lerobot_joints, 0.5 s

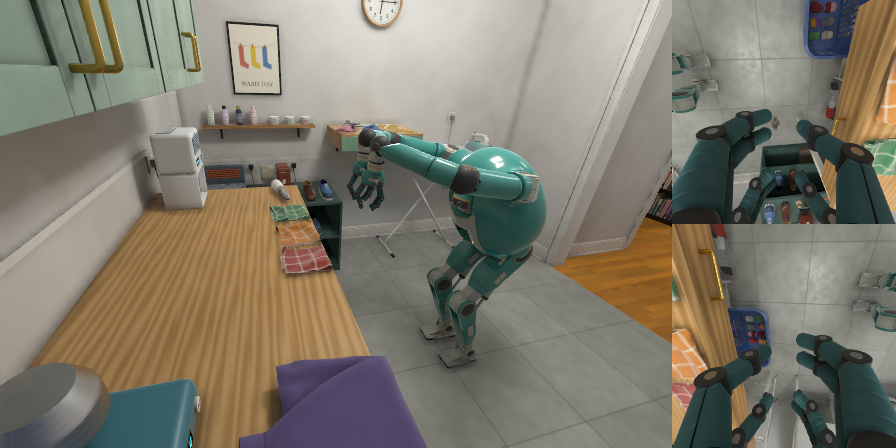R joints 126 39 -73 64 -83 93 49, 622 -28 982, 10 9 -99, -99 -7 -11, 27, tips 0 -23 145, 12 21 146, -12 21 147. L joints 124 44 -70 68 -84 94 48, 622 64 980, 10 -9 -99, 99 -7 10, 27, tips 0 23 145, 12 -21 147, -12 -21 147. Torso joints 374. Base. Camera 1025 1081 1433, -24 -86 -44, -97 25 3
{"right_j1.pos": 126.4, "right_j2.pos": 39.1, "right_j3.pos": -72.7, "right_j4.pos": 64.0, "right_j5.pos": -82.7, "right_j6.pos": 93.1, "right_j7.pos": 49.5, "right_grip.pos": 21, "right_thumb_x.pos": 0.0, "right_thumb_y.pos": -22.6, "right_thumb_z.pos": 145.2, "right_index_x.pos": 11.5, "right_index_y.pos": 21.4, "right_index_z.pos": 146.4, "right_middle_x.pos": -11.5, "right_middle_y.pos": 21.3, "right_middle_z.pos": 146.5, "left_j1.pos": 123.9, "left_j2.pos": 44.2, "left_j3.pos": -70.3, "left_j4.pos": 67.9, "left_j5.pos": -83.5, "left_j6.pos": 94.4, "left_j7.pos": 48.3, "left_grip.pos": 21, "left_thumb_x.pos": 0.0, "left_thumb_y.pos": 22.6, "left_thumb_z.pos": 145.5, "left_index_x.pos": 11.5, "left_index_y.pos": -21.4, "left_index_z.pos": 146.5, "left_middle_x.pos": -11.5, "left_middle_y.pos": -21.3, "left_middle_z.pos": 146.5, "t1.pos": 373.9, "forward.pos": 0.0, "left.pos": 0.0, "turn_left.pos": 0.0}

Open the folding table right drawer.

{"right_j1.pos": 125.7, "right_j2.pos": 41.3, "right_j3.pos": -73.1, "right_j4.pos": 68.8, "right_j5.pos": -84.6, "right_j6.pos": 90.9, "right_j7.pos": 52.1, "right_grip.pos": 23, "right_thumb_x.pos": 0.0, "right_thumb_y.pos": -23.2, "right_thumb_z.pos": 145.0, "right_index_x.pos": 11.5, "right_index_y.pos": 22.4, "right_index_z.pos": 146.4, "right_middle_x.pos": -11.5, "right_middle_y.pos": 21.4, "right_middle_z.pos": 146.5, "left_j1.pos": 123.9, "left_j2.pos": 44.2, "left_j3.pos": -70.3, "left_j4.pos": 67.9, "left_j5.pos": -83.5, "left_j6.pos": 94.4, "left_j7.pos": 48.3, "left_grip.pos": 22, "left_thumb_x.pos": 0.0, "left_thumb_y.pos": 22.5, "left_thumb_z.pos": 145.7, "left_index_x.pos": 11.5, "left_index_y.pos": -21.7, "left_index_z.pos": 146.5, "left_middle_x.pos": -11.5, "left_middle_y.pos": -21.4, "left_middle_z.pos": 146.4, "t1.pos": 373.9, "forward.pos": -0.6, "left.pos": -0.1, "turn_left.pos": 0.0}
